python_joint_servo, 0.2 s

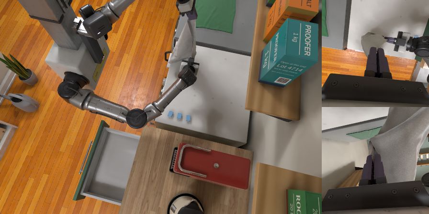R joints 86 12 -74 72 116 -53 -40, 606 120 1028, 0 87 -50, -100 0 0, 2. L joints 126 34 -85 80 96 -101 -131, 565 204 1275, 45 0 -89, 3 -100 2, 2. Torso joints 369. Base. Camera 598 -535 2036, -8 32 -94, 97 24 0
right.servo_j([1.493, 0.211, -1.290, 1.255, 2.024, -0.921, -0.698])
right.gripper.move(0.002)
left.servo_j([2.198, 0.591, -1.479, 1.400, 1.673, -1.767, -2.283])
left.gripper.move(0.002)
torso.move(0.369)
base.move(0.000, 0.000, 0.000)

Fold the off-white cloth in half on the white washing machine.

right.gripper.move(0.001)
left.servo_j([2.198, 0.591, -1.479, 1.400, 1.673, -1.767, -2.285])
left.gripper.move(0.000)
